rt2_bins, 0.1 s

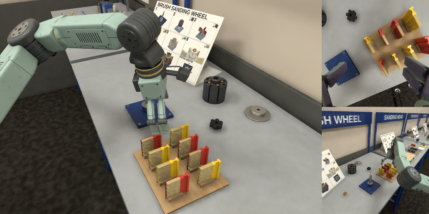R 714 -29 1000, 22 3 -97, -50 -85 -14, 120. Base. Camera 500 -479 1396, 33 73 -60, 90 -43 -2

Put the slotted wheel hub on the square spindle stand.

0 146 137 128 130 117 151 0 128 128 128
